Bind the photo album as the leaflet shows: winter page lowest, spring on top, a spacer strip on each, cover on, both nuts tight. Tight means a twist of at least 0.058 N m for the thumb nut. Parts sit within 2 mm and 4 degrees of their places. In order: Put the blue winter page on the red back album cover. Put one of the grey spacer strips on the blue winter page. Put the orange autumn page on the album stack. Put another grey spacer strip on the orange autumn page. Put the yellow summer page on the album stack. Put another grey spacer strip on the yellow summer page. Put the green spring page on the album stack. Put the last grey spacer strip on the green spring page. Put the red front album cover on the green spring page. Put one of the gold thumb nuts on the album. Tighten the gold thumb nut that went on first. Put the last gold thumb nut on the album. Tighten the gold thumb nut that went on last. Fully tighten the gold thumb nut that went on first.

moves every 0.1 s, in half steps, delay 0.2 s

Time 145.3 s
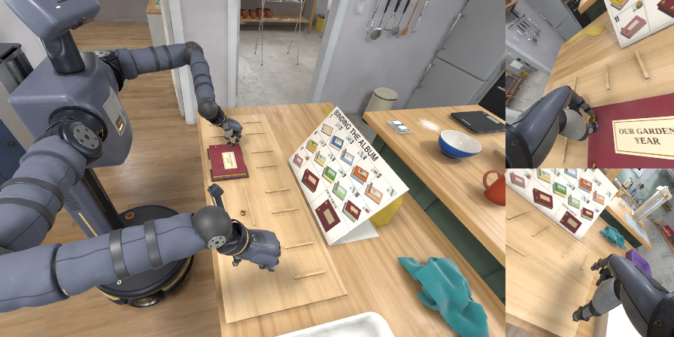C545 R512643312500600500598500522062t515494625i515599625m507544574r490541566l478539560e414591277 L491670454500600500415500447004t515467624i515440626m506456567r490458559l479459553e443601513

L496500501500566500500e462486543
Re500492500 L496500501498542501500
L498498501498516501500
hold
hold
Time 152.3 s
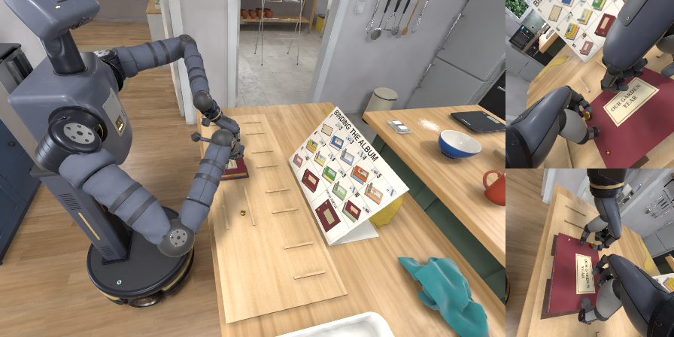C545 R488669421500600500526500596032t515514608i516579609m506544575r490540566l479539560e460646326 L488670451500600500400500496016t515476625i516434625m506456574r490460566l479461559e435598523

L507500527i499497501
L501500535t498497499e480492520
L488502532t497495499i500498500
L459500515t497494499
L447500496t499498500
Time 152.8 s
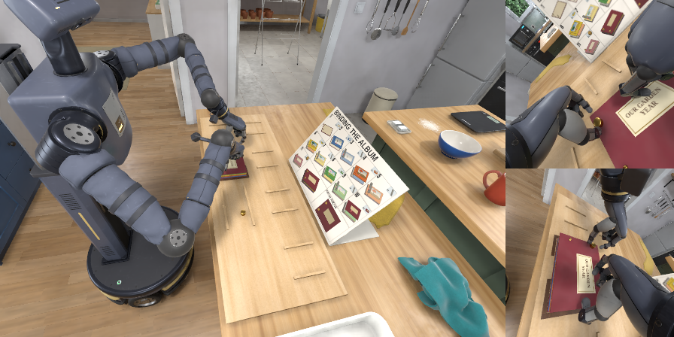C545 R488669421500600500526500596032t515514608i516579609m506544575r490540566l479539560e460647326 L493670458500600500400500496018t515477624i515431626m506456574r490460566l479461559e432597526

L468500480t501500500
L490502470t501501500
L499502465
L513502465i501505500
L540502479i502508499e524494475
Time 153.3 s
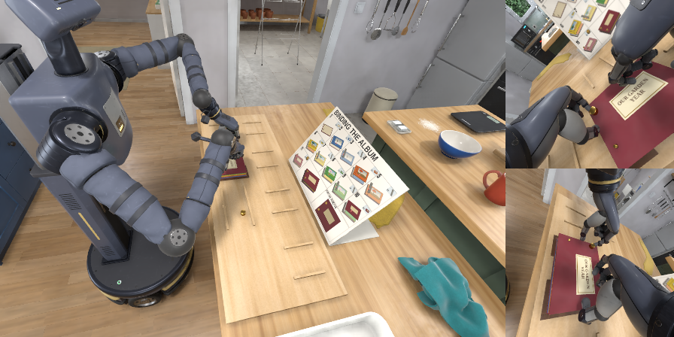C545 R488669421500600500526500596032t515514608i516579609m506544575r490540566l479539560e460647326 L486670455500600500400500495019t515475624i514425626m506456574r490460566l479461559e432598526

L551500499i501505500
L532500518i500501500
L508502531
L500498537
L486498533t496497500
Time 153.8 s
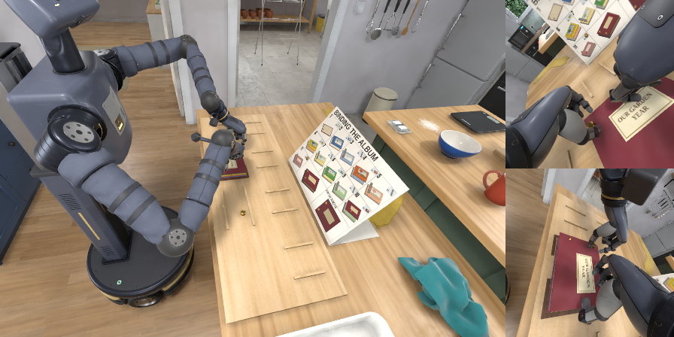C545 R488669421500600500526500596032t515514608i516579609m506544575r490540566l479539560e460646326 L494670454499600500400499496019t518478625i515431625m506456574r490460566l479461559e435597523

L462498519t496495499
L450500499
L468500480t500499500
L490500470t501500500e518498483
L498502463e526496472
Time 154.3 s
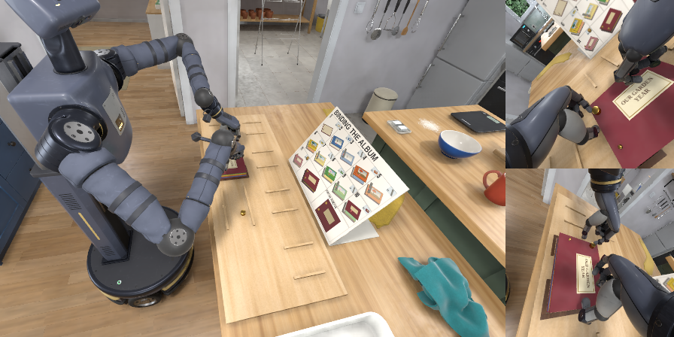C545 R488669421500600500526500596032t515514608i516579609m506544575r490540566l479539560e460646326 L486670457500600500400500495017t514475624i515430626m506456574r490460566l479461559e431598527

L512502468
L541498483i501508499
L552496503i501504499
L530500521i500501500
L508500531i500499500
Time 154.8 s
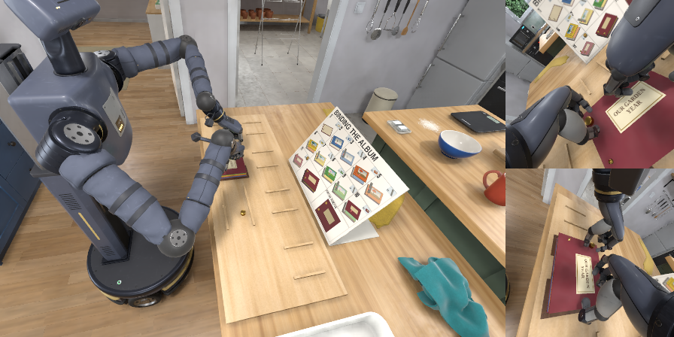C545 R488669421500600500526500596032t515514608i516579609m506544575r490540566l479539560e460646326 L493670452500600500400500496016t515475624i515432625m506456574r490460566l479461559e436598522

L501500535
L487500530t496495499e479494522
L459498515e477494523
L448498497t499498500e484496517
L468500482
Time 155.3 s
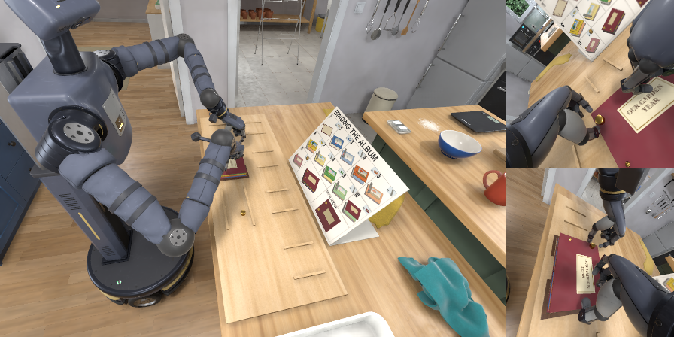C545 R488669421500600500526500596032t515514608i516579609m506544575r490540566l479539560e460646326 L492670458500600500400500496017t515476624i515431625m506456574r490460566l479461559e432598526

L490500470t501501500
L500502463
L513502465
L539504483i501508499
L549502504
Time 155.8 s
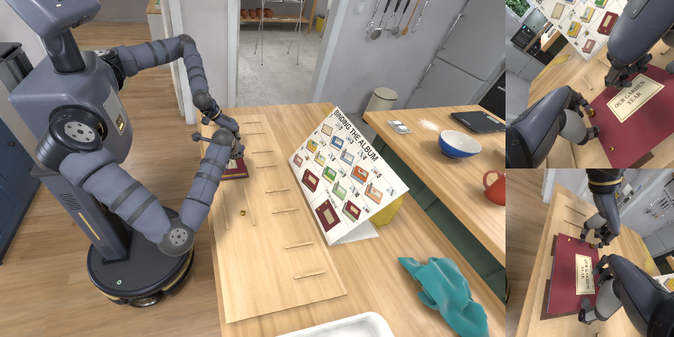C545 R488669421500600500526500596032t515514608i516579609m506544575r490540566l479539560e460646326 L487670453500600500400500495020t515476624i514425626m506456574r490460566l479461559e433598525

L531502523i500501500e495492505
L510500530
L501498535t498498500
L487498528t496495500
L458496513t497494500
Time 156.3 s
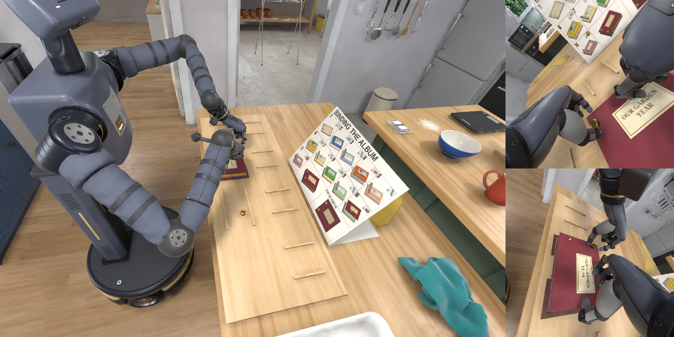C545 R488669421500600500526500596032t515514608i516579609m506544575r490540566l479539560e460646326 L494671455499600500400499496021t518480625i515431625m506456574r490460566l479461559e435598523

L448496493t499498500
L469496477
L492500469t501501500
L500502463
L499502465e522498475
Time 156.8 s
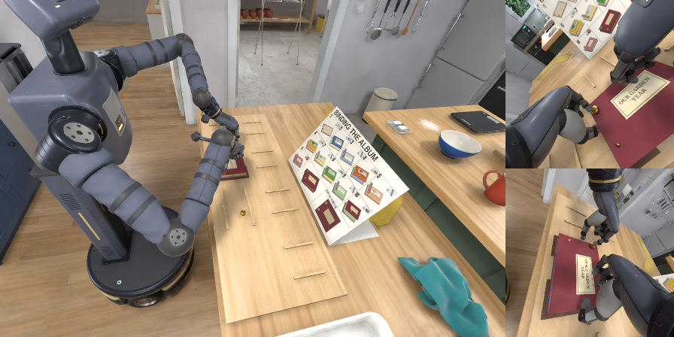C545 R488669421500600500526500596032t515514608i516579609m506544575r490540566l479539560e460646326 L486670455501600500400501495018t514475624i514426626m506456574r490460566l479461559e432598526

Li501508499
Li501506499
Li500502500
hold
hold
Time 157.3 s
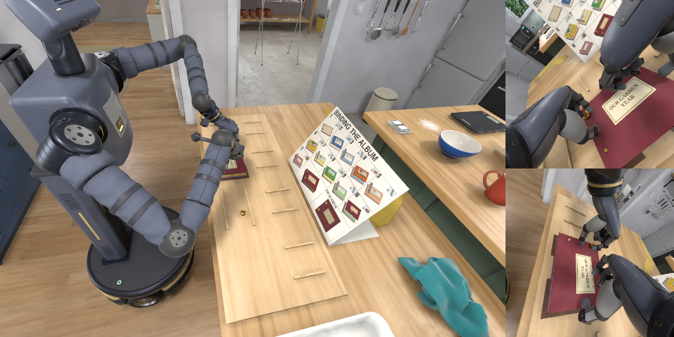C545 R488669421500600500526500596032t515514608i516579609m506544575r490540566l479539560e460647326 L486670451500600500400500496016t515475624i516431625m506456574r490460566l479461559e435598523

Re496492499 L530500502e506494492
L553500506e511492489
L542500516i499500500
L515504525i500499500
L501502533
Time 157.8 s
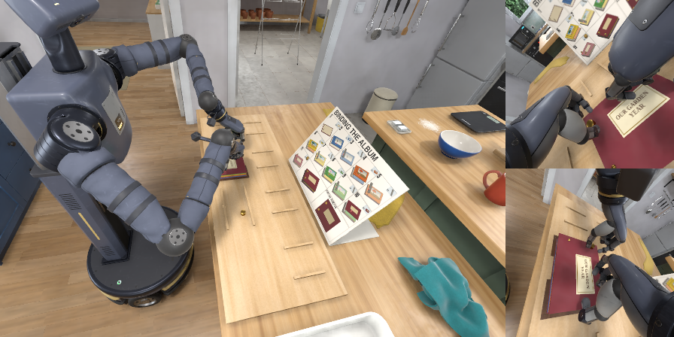C545 R488669421500600500526500596032t515514608i516579609m506544575r490540566l479539560e459645326 L494670452500600500400500496017t516476625i515432625m506456574r490460566l479461559e436597522

L495500535t496497499
L471498524
L447498504
L458498484
L484498471t501500500e515496486
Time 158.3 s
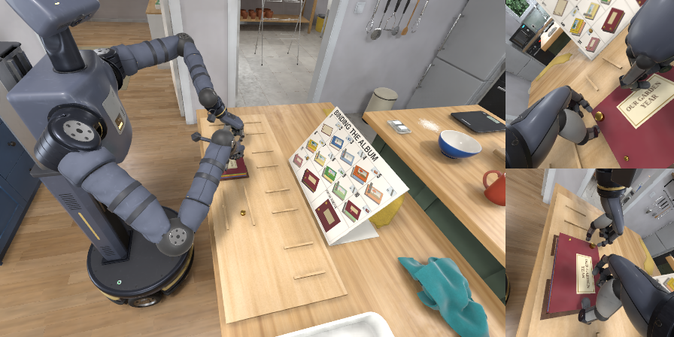C545 R488669421500600500526500596032t515514608i516579609m506544575r490540566l479539560e459645326 L488670458500600500400500496017t514475624i515431625m506456574r490460566l479461559e431597528

L499502467i500501500e523496477
L507502465e523500477
L529500476i501508499e522500475
L550500493i501507499e518500481
L543500513i500502499e503496497
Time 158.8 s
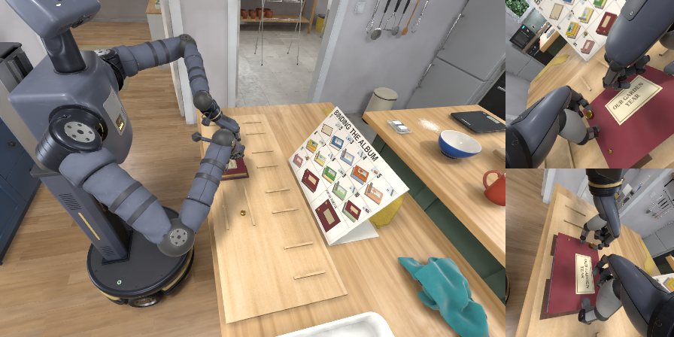C545 R488669421500600500526500596032t515514608i516579609m506544575r490540566l479539560e460646326 L488670452500600500400500496018t515475624i515428626m506456574r490460566l479461559e434597524

L517502526i500499500
L501500535
L495500535t496497500
L471498524t495495499
L447498504t498496500
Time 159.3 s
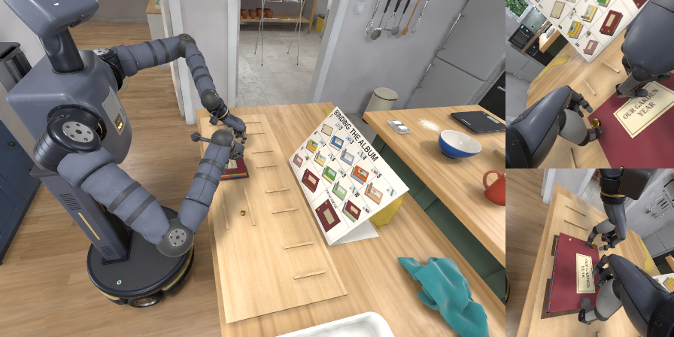C545 R488669421500600500526500596032t515514608i516579609m506544575r490540566l479539560e459646326 L493670457500600500400500496019t516478624i515431625m506456574r490460566l479461559e433597525

L457498485t500499500
L482500472
L499502465t501501500e524498475
L507502463i501504500
L529500476i501508499
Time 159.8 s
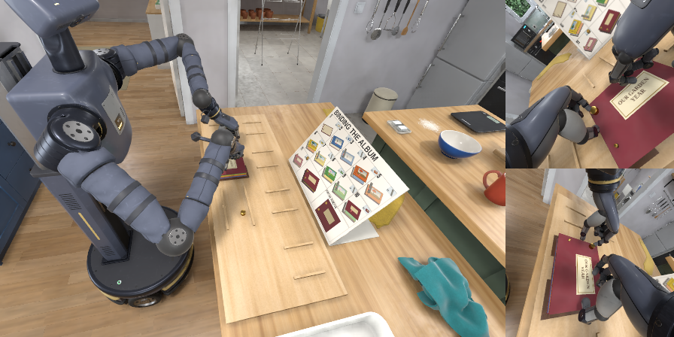C545 R488669421500600500526500596032t515514608i516579609m506544575r490540566l479539560e460646326 L486670455500600500400500495019t515475624i514425626m506456574r490460566l479461559e432598527

L550500493i501507499
L541500514i500502500
R501500502 L518500528i500499500
L503498534
L493500535e479490522
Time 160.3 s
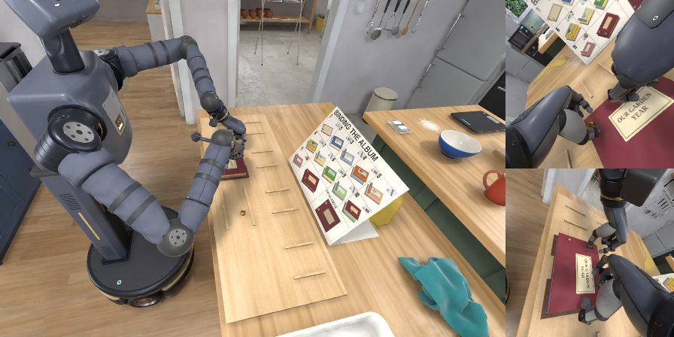C545 R488669421500600500526500596032t515514608i516579609m506544575r490540566l479539560e460646326 L494670453499600500400500496018t517477625i515432625m506456574r490460566l479461559e436598522

L469500525t495495499
L448502508t497495499
L457502487t500499500
L483500474
L497498466
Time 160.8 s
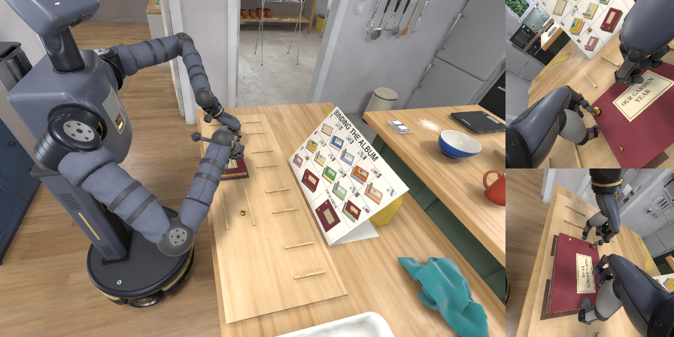C545 R488669421500600500526500596032t515514608i516579609m506544575r490540566l479539560e459645326 L486670458500600500400500495017t514475624i515430625m506456574r490460566l479461559e431598528

L505498464i501504500
L531498475i501505500
L552500494i501506500e518494481
L542500516i500502500
L515500527
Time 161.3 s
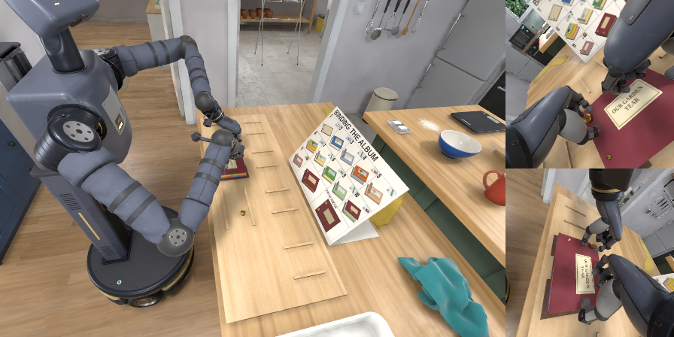C545 R488669421500600500526500596032t515514608i516579609m506544575r490540566l479539560e459645326 L492670451500600500400500496017t515476624i515431626m506456574r490460566l479461560e436598522

L501498535i499499500
L499498533
L490498517t496495499
L478500494
L479500483t500499500
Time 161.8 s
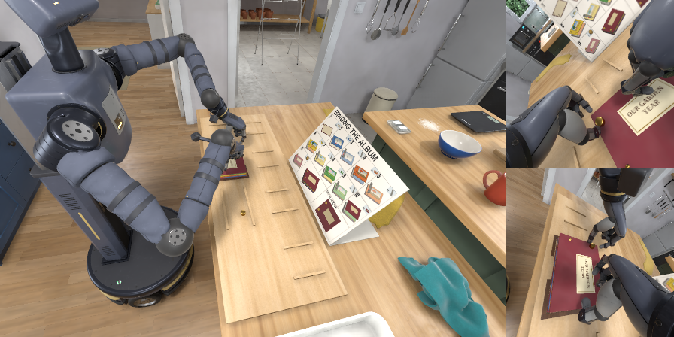C545 R488669421500600500526500596032t515514608i516579609m506544575r490540566l479539560e459645326 L493670458500600500400500496018t515477625i515431626m506456574r490460566l479461560e433597525

L487500483
L495500489
hold
hold
hold
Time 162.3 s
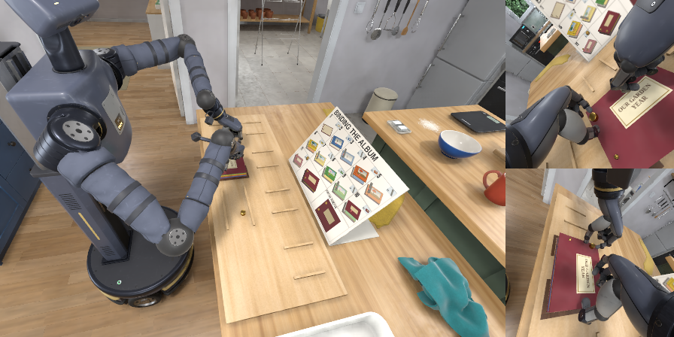C545 R488669421500600500526500596032t515514608i516579609m506544575r490540566l479539560e459645326 L490670455500600500400500496017t515475624i515431626m506456574r490460566l479461560e433598525

R500510500
R500530500
R500542500
R500538500
R500528500
R498524499
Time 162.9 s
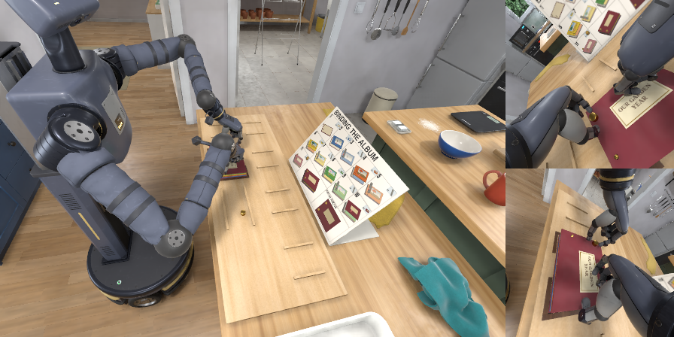C545 R488674421500600500526500596032t515514608i516579609m506544575r490540566l479539560e458647326 L490670455500600500400500496017t515475624i515431626m506456574r490460566l479461560e433598525

R498518499
R499514498
hold
Ri500501502
R498514499t501499502
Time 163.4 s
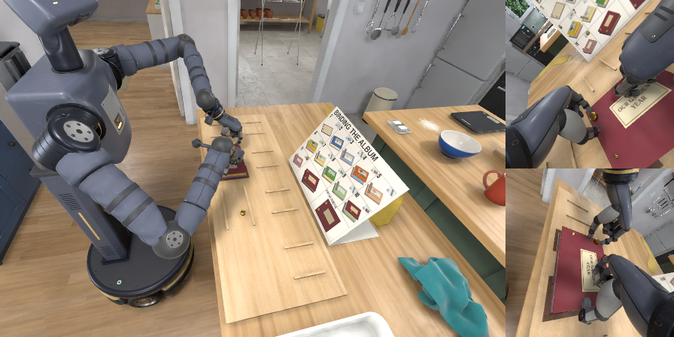C545 R488675421501600500526499596031t515515607i516579608m506544575r490540566l479539560e457648325 L490670455500600500400500496017t515475624i515431626m506456574r490460566l479461560e433598525

hold
L502500501
Rt501498502i499501502
hold
R499514498 L503502503
R499512498i499502502 L505502511
L496502516
Ri499502502 L481500513
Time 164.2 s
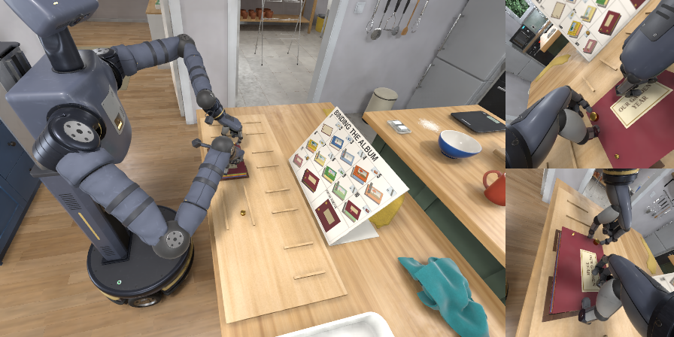C545 R488675421501600501526499596031t515515608i516579609m506544575r490540566l479539560e457648325 L490670456500600500400500496017t515475624i515431626m506456574r490460566l479461560e433598526

L477498500e492494508
L489500482e511494487
Ri499503502 L499502467
L502502460i501503499
R499512498 L516502467i501506499
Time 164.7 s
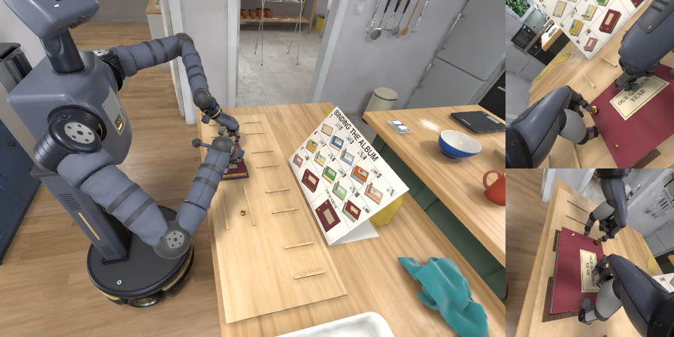C545 R488675421501600501526499596032t515514608i516578609m506544575r490540566l479539560e458649325 L487670455500600501400501495019t515475624i514426626m507456574r490460566l478461560e433597525

R498512499i500501501 L546502486i500504499
Rt500501500i500499500 L553502506i500501500
Ri500498500 L530502521
L506500531e484492519
Ri501498500 L500500537
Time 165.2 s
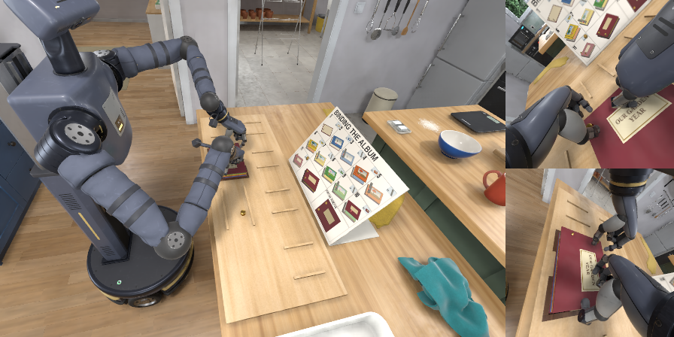C545 R488675421500600500526499596033t516514608i515581609m506544575r490540566l479539560e458649326 L495670452500600500400500496018t517476625i516430625m507457574r490460566l478461560e437598522

Ri500498500r500501500 L484508531t497499500
R500514500 L455514516
L451508496
L473500478
L494498469
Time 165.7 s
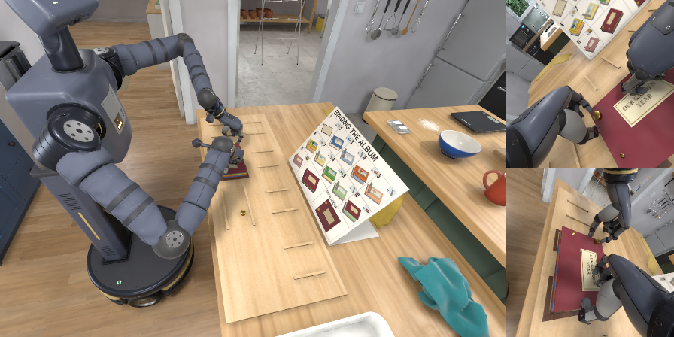C545 R488675421500600500526500596032t516515608i516579608m506544575r490540566l479539560e457648325 L487670457500600500400500496017t515476624i516430626m506457574r490460566l478461560e431598527

Ri500500501 L500502461e524500475
L517506471e525498470
L546504488e522498473
Ri500500501 L553498506e511496487
L531500523e494500508
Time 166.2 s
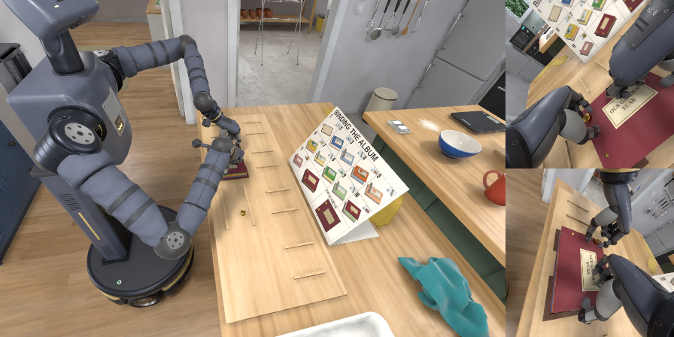C545 R488675421500600500526499596032t516515608i516579608m506544575r490540566l479539560e458649325 L491670451500600501400500496017t515476625i516430625m506456574r490460566l479461560e437598521

L506502531e483498521
Re496502499 L500506537
R500514500 L485510529
L457514516
L451508496e487498514
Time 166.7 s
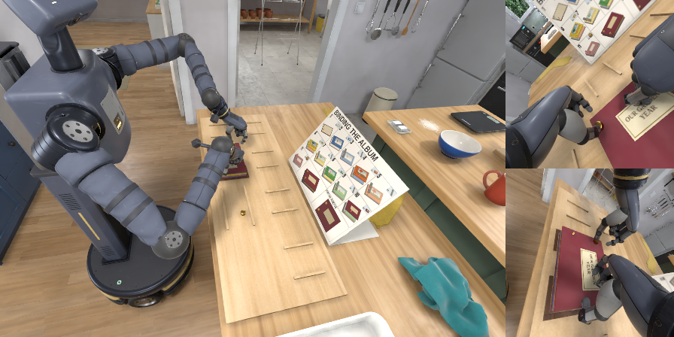C545 R488675421501600500527499596032t516515608i516580608m506544575r490540566l479539560e457648325 L493669457500600500400500496017t515476624i516430625m506456574r490460566l478461560e433597525

L473500478
L495498466
L500502461
L515506471
L547504490
